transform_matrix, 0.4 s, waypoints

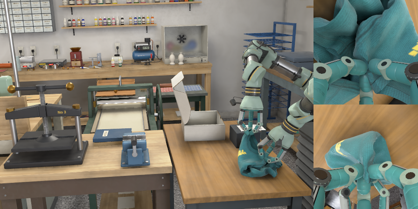R 467 -22 128, 10 19 -98, -98 -15 -13, 2, tips 0 -9 144, 8 6 143, -7 1 142. L 431 54 47, 45 -26 -86, 89 2 46, 2, tips 0 12 142, 7 -3 140, -8 -3 140. Base. Camera 928 1251 622, -7 -96 -27, -100 8 -3
right matrix: 0.172 -0.980 0.097 0.467 -0.971 -0.152 0.187 -0.022 -0.168 -0.127 -0.978 0.128; gripper: 0.002; thumb: 0.000 -0.009 0.144; index: 0.008 0.006 0.143; middle: -0.007 0.001 0.142
left matrix: 0.097 0.888 0.449 0.431 0.966 0.024 -0.256 0.054 -0.238 0.459 -0.856 0.047; gripper: 0.002; thumb: 0.000 0.012 0.142; index: 0.007 -0.003 0.140; middle: -0.008 -0.003 0.140
base: 0.000 0.000 0.000

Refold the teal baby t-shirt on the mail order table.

right matrix: 0.173 -0.980 0.097 0.467 -0.971 -0.153 0.186 -0.022 -0.167 -0.127 -0.978 0.128; gripper: 0.013; thumb: 0.000 0.009 0.133; index: -0.015 -0.008 0.125; middle: 0.015 -0.008 0.126
left matrix: 0.097 0.888 0.449 0.434 0.966 0.024 -0.257 0.055 -0.239 0.459 -0.856 0.047; gripper: 0.007; thumb: 0.000 -0.007 0.133; index: -0.013 0.007 0.127; middle: 0.012 0.007 0.127
